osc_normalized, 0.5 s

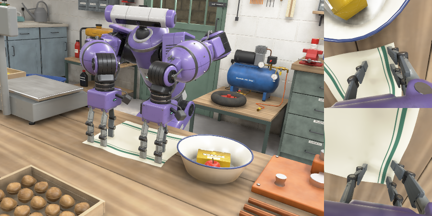R 682 236 822, 0 0 -100, 100 9 0, 65. L 663 441 823, 0 0 -100, 100 8 0, 65. Camera 1435 914 1264, -81 -49 -31, -53 84 7

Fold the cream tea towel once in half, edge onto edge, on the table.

[0.000, 0.001, -0.023, 0.000, 0.000, 0.000, -0.02, 0.001, 0.001, -0.017, 0.000, 0.000, 0.000, -0.02]
